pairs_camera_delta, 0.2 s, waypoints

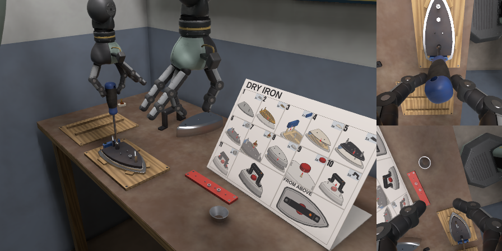R 13 -39 657, 1 90 43, -90 19 -39, 36, tips 0 -28 145, 23 102 130, 0 26 146, -23 102 129. L -237 -108 962, 0 91 42, -81 25 -53, 30, tips 0 24 145, 23 -103 129, 0 -23 147, -23 -101 131. Base. Camera 550, -1 -90 -43

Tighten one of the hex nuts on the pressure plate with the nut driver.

R: position x=+1 y=+0 z=+0 rotation rx=+0.0 ry=-0.4 rz=-0.3 grip=+1 thumb thumb_x=+0 thumb_y=-1 thumb_z=+0 index index_x=+0 index_y=+1 index_z=+0 middle middle_x=+0 middle_y=+0 middle_z=+0 ring ring_x=+0 ring_y=+1 ring_z=-1 | L: position x=+1 y=+1 z=+1 grip=-17 thumb thumb_x=+0 thumb_y=-24 thumb_z=-12 index index_x=+0 index_y=+6 index_z=+5 middle middle_x=+0 middle_y=+39 middle_z=-22 ring ring_x=+0 ring_y=+5 ring_z=+4 | base forward=+0 left=+0 turn_left=+0.0
